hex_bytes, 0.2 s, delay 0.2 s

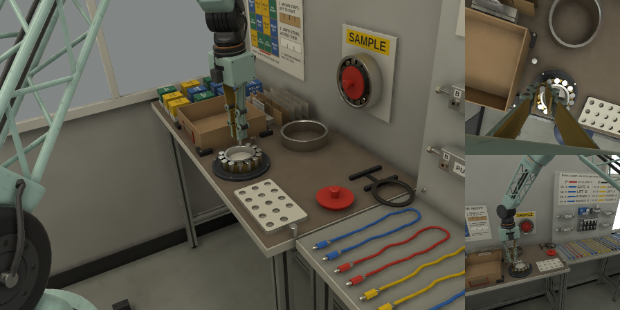R -41 557 1112, 0 100 0, 56 0 -83, 16. Camera 646, -5 50 87, 99 11 0

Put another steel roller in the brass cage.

7FB80285C800800800F35
